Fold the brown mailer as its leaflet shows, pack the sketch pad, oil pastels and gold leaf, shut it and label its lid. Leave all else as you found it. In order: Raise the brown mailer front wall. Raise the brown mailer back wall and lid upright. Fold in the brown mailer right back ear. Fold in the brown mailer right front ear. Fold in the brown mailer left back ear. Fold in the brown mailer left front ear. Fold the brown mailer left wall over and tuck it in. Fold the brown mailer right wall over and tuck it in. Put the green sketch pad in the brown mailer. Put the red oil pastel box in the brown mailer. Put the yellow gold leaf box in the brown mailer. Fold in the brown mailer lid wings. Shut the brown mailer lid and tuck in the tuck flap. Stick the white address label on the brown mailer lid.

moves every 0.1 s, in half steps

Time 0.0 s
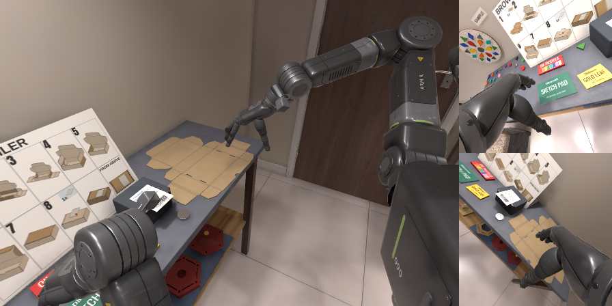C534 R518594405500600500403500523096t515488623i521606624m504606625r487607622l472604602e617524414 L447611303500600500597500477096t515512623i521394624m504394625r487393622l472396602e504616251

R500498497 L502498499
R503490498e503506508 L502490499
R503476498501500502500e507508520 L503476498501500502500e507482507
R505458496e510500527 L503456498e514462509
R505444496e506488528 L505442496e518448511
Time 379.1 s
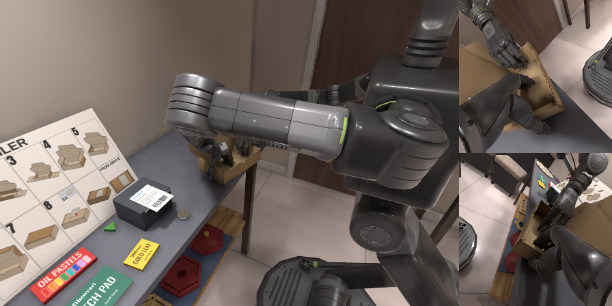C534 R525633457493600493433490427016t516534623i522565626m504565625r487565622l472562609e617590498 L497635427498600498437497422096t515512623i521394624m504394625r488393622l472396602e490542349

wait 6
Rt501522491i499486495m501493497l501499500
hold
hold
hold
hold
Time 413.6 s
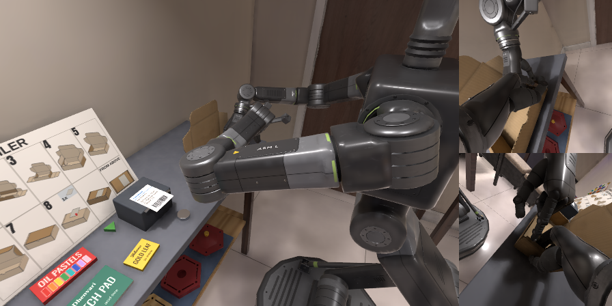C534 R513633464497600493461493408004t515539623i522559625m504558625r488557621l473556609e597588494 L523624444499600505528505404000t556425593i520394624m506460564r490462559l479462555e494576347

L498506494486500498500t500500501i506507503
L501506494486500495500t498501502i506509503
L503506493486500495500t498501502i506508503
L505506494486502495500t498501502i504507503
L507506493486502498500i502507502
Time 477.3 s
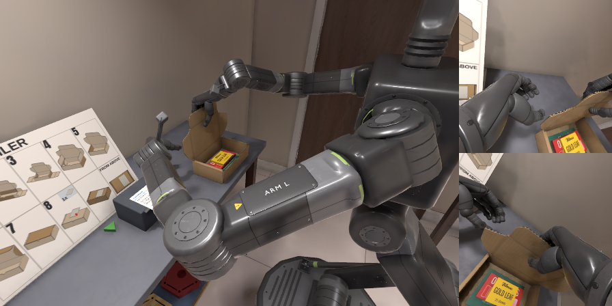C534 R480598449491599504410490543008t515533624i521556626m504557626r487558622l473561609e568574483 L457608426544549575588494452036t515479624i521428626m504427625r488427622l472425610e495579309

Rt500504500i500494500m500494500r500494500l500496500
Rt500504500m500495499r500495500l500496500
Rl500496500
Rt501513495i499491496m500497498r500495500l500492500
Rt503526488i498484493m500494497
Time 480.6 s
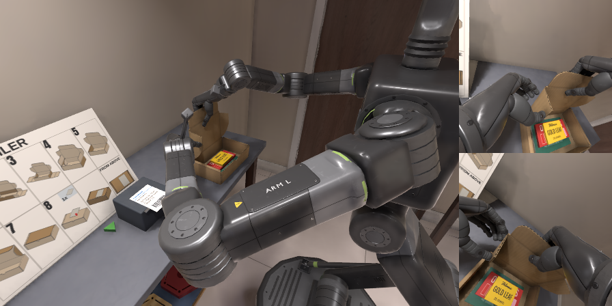C534 R480598449491599504410490542000t516538624i522550626m503550625r487548622l472549609e568574483 L473607429544550575587494452040t515483625i521428626m504427625r488427622l472425610e495575306

L510498527
L506500523t502498500
Ri497480490m501494497r502493496l501499500 L506500518t502498500
Lt501497500
Lt501497500
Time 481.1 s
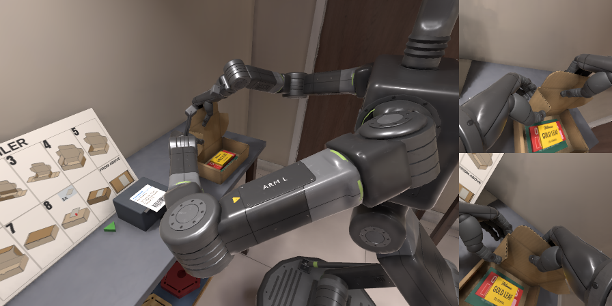C534 R480598449491599504410490542000t516539624i521550626m503550625r488548622l472550609e568574483 L474607434544549575587494452039t515482625i521428626m504427625r488427622l472425610e494576310

Lt501497500
Lt501497500
hold
Lt500497499
Lt500496499
L502498503t500498500i500505500m500505500r500505500l500504500
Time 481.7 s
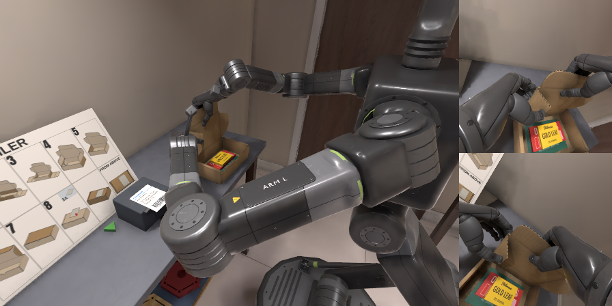C534 R480598449491599504410490542000t516539624i521551626m503550625r488549622l472550609e568574483 L474607434544549575588495452037t515480624i521428626m504427625r488427622l472425610e494576310

L505500506t500499500
L505502511i500505500m500505500r500505500l500505500
L507502513t500495499i500502499m500500499r500505500l501506500
L507500513t500492499i500502499m500500499
L508500511t501492499i500503499m500501500r500503500l500504500
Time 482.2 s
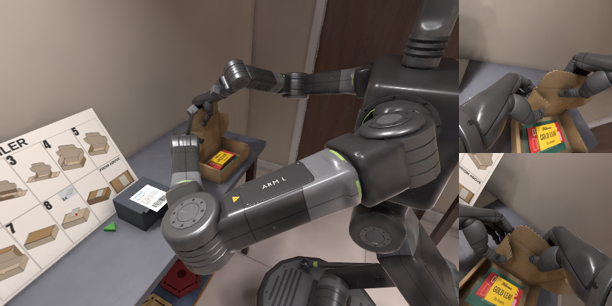C534 R480598449491599504410490542000t516539624i521551626m503550625r488549622l472550609e568574483 L475607436544549575588495452027t515475624i521435625m504432624r488436622l473434610e494577312

L506500508i500502500m500501500
Lt501495499i500502500m500501500r500502500
L502498503i500502500m500501500r500502500l500502500
Lt500496500m500502500
Rt502534482m502493496r501493496l502498499 Lr500501500
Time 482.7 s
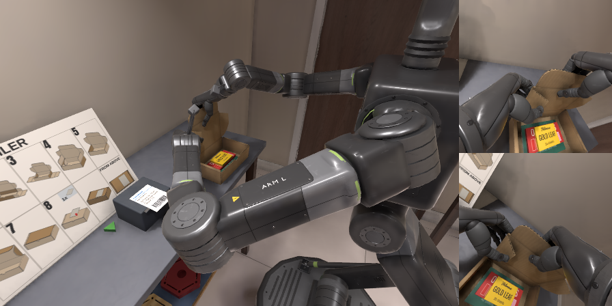C534 R480598449491599504410490542000t516539624i521551626m503550625r488549622l472550609e568574483 L476608437544549575588494452019t515471623i521438624m504435625r488439622l472437610e494578313

Li500501500m500502500r500502500l500501500
Lt500496499i500502500m500502500r500502500l500502500
Lt500502501i500500501m500501501r500503500l500504500
L501498504i500502501m500504501r500505500l500506500
L499498506i500503501r500501500l501506500
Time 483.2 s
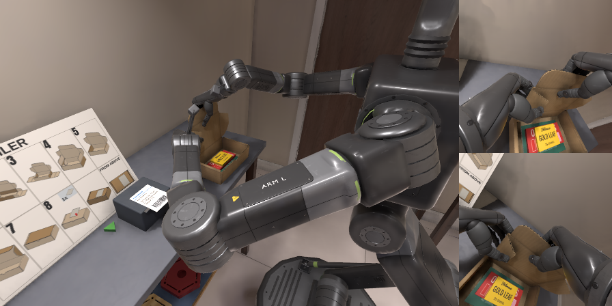C534 R480598449491599504410490542000t516539624i521551626m505550625r487548622l473550609e568574483 L475608437544550575588495452019t515473625i521440626m504438626r488442622l472442610e494578313

L502500506i500505500m500505500l501506499
Rm500494497l500499500 L502500506i500506500m500506500l501501499
L504500505i500506500m500506500
Li500502500m500506500
Lt500496499i500503499m500501499r500501500
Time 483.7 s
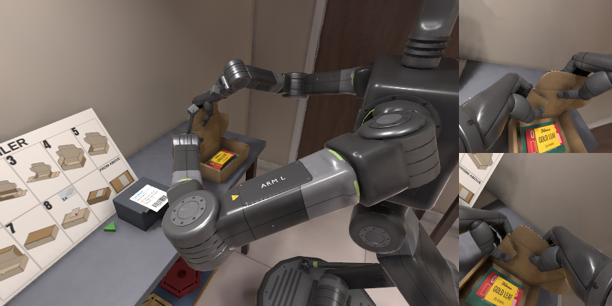C534 R480598449491599504410490542000t516539624i521551626m505550625r487549622l472550609e568574483 L475608438544550575588495452013t515473625i521445626m504445626r488441622l473444609e494578314

Rt502533483l501498499 Lt502482495i499510496m500504497r500502499
Lt503469489i499517493m500507496r500504498
Lt504464484i498522489m501511494r500505498l500501500
Lt503472487i497522489m501511494r500503499
Rt500518493i499489496m500497499r501497498l501499500 L503498500t503471486i496524488m501513494
Rt501500500i500499500m500499500r500499500l501500500 L503500500r501503499l500501500
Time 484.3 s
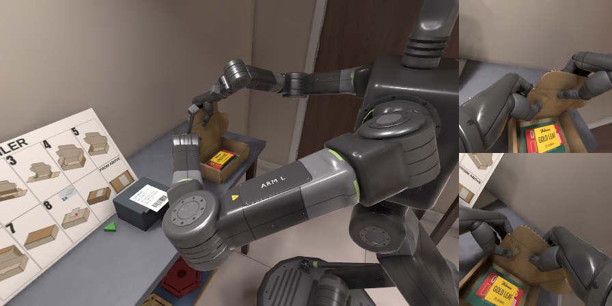C534 R480598449491599504410490542000t516538624i522551626m505550625r487549622l473549609e568574483 L475608438544549575588495452002t515463623i522447626m504446625r488445620l473445609e494578314

R504502499t500499500i500501500m500501500r500501500l500501500 L504502499
R508498497500504500500t500499500i500503501m500502500r500502500 L506506501l500501500
R513492493t500499500i500503500m500503500r500503500l499503500
R517484490500506500500i500506501m500503500r500503500l500504500
R519478489501506502500t499493500i500512499m500509499r500512499l500512500
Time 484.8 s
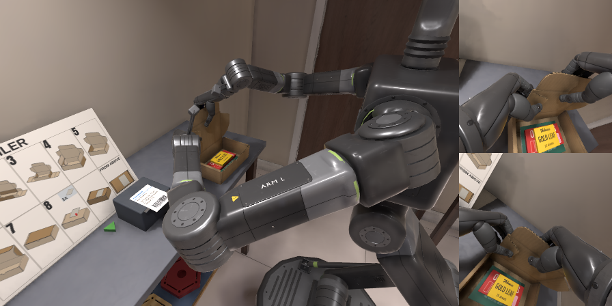C534 R482597448491599505411490545006t516535624i522557627m505555626r487554622l472554609e568574483 L476608438544549575587495452002t515465623i521449625m505448625r488446620l473445609e494579314

R517476485502506503500t499488500i499516498m500516499r500519499l500518500 Lt504469485i498521489m500511494l501502500
R514476482502506503500t499484500i499521497m499521499r501521499l503524498
R511478482504506505500t500482500i499517499m499521499l501516500
R511480482504506505500t500482500i500514501m499517500r500514500l500517500
R511482482504506505500t500482500i500513501m500514500r500516500l499512500
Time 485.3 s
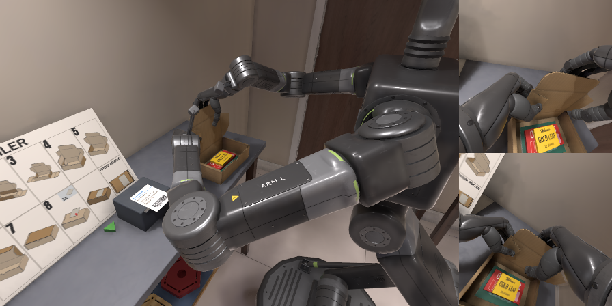C534 R485592444488599507414486549060t515509625i521584625m504585625r488582622l473586609e566573481 L475608438544549575587495452002t515465623i521448625m503447625r488446620l473446609e494579314

R511482482502504506500t500482500i500515501m500513501r500517500l500511498
R508486484t500483499i500515500m500515500r500514500l500511496
R506490491501502502500t500487498i500514498m500515500r500516500l499512495
Rl499510495
Rl499506497 Lr500502499l500502499
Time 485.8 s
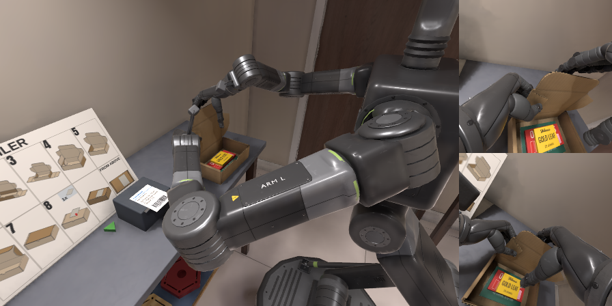C534 R486590441486599509415483551096t515488623i521605624m504606625r488606622l472602604e564572480 L475608438544549575587495452002t515465623i521448625m503447625r488446620l473446609e494579314

hold
hold
hold
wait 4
R509496499e502494503 Lt503470486
R514492495
